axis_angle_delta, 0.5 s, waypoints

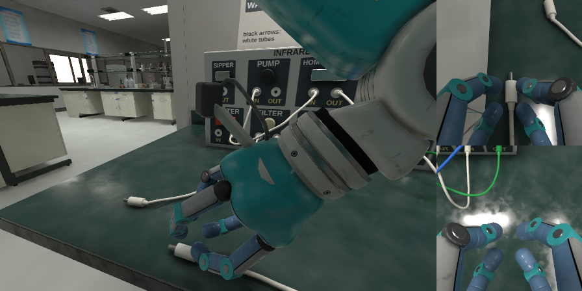R 449 -368 227, 57 0 -82, -57 -71 -40, 22, tips 0 -18 123, 18 0 123, 0 18 123, -18 0 123. L 304 100 49, 0 71 -70, 71 50 50, 22, tips 0 17 123, 18 0 123, 0 -18 123, -18 0 123. Base. Head 19 19. Camera 166 30 196, 89 31 -33, 32 -95 0

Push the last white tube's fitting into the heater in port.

right gripper: 2.3; thumb: 0.0 0.0 0.0; index: 0.0 0.0 0.0; middle: 0.0 0.0 0.0; ring: 0.0 0.0 0.0
left position: 0.1 0.1 -1.4; rotation: -0.97 -0.24 -0.02 0.5; thumb: 0.0 0.0 0.0; index: 0.0 0.0 -0.1; middle: 0.0 0.0 0.0; ring: 0.0 0.0 0.0
